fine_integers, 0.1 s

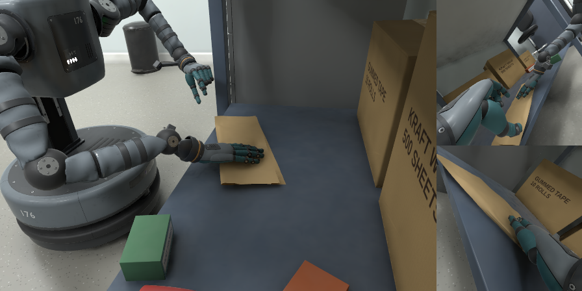R 470 46 184, 23 18 -95, 75 59 30, 32, tips 56 103 75, 27 144 96, 5 156 99, -17 145 97, -40 122 87. L 327 251 333, 43 -45 -79, -55 56 -62, 44, tips 15 -5 124, 15 -84 125, 6 -44 74, -10 -40 66, -22 -39 60. Camera 674 -609 681, -29 81 -51, 95 29 -7
46965,4556,18424,12945,26847,4080,3170,5638,10332,7499,2682,14433,9593,508,15570,9950,-1703,14539,9665,-3989,12207,8655,32699,25122,33349,-10327,25611,-8924,4357,1540,-513,12439,1541,-8354,12548,608,-4386,7444,-1000,-4041,6620,-2163,-3900,5983

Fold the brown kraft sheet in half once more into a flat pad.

47126,2026,17852,11097,28217,3888,2895,5629,10338,7511,2603,14115,9958,478,15318,10162,-1762,14264,9975,-3979,12312,8494,32499,25105,32015,-9857,25100,-9956,3857,1537,-830,12446,1534,-8084,12550,606,-4385,7433,-1007,-4047,6616,-2130,-3903,5993
